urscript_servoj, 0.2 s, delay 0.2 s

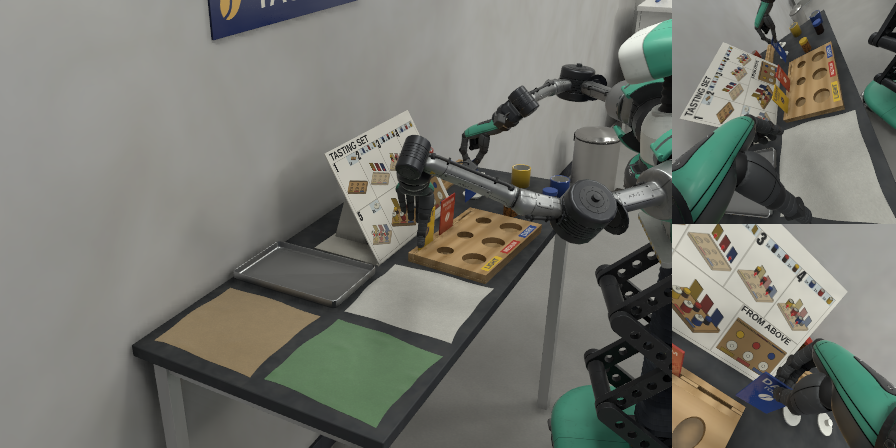R joints 103 64 -87 129 52 -93 87, 492 -222 974, 9 -5 -100, 91 -40 10, 0, tips 15 41 124, 23 55 125, 6 55 125, -10 43 56, -22 42 51. L joints 91 39 -48 48 98 -106 -76, 595 307 1022, 0 0 -100, 0 100 0, 96, tips 15 12 123, 21 -106 124, 4 -106 125, -13 -107 122, -28 -104 102. Torso joints 211. Base. Camera 522 1688 1676, 16 -89 -42, -99 -17 -3
servoj([1.7892, 1.1143, -1.5215, 2.2558, 0.9059, -1.6157, 1.5171]) # right
rq_move(255) # right
set_thumb([0.015, 0.041, 0.124]) # right
set_index([0.023, 0.055, 0.125]) # right
set_middle([0.006, 0.055, 0.125]) # right
set_ring([-0.010, 0.043, 0.056]) # right
set_little([-0.022, 0.042, 0.051]) # right
servoj([1.5898, 0.6836, -0.8393, 0.8369, 1.7103, -1.8585, -1.3336]) # left
rq_move(0) # left
set_thumb([0.015, 0.012, 0.123]) # left
set_index([0.021, -0.106, 0.124]) # left
set_middle([0.004, -0.106, 0.125]) # left
set_ring([-0.013, -0.107, 0.122]) # left
set_little([-0.028, -0.104, 0.102]) # left
set_torso([0.211])
set_base([0.000, 0.000, 0.0000])

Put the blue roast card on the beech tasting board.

servoj([1.7986, 0.9222, -1.5560, 2.1865, 0.8887, -1.6818, 1.6327]) # right
set_thumb([0.017, 0.056, 0.119]) # right
set_index([0.022, 0.048, 0.123]) # right
set_middle([0.005, 0.048, 0.122]) # right
set_ring([-0.010, 0.044, 0.056]) # right
set_little([-0.021, 0.041, 0.051]) # right
servoj([1.5908, 0.6844, -0.8384, 0.8393, 1.7113, -1.8593, -1.3310]) # left
set_base([0.000, 0.000, 0.0001])
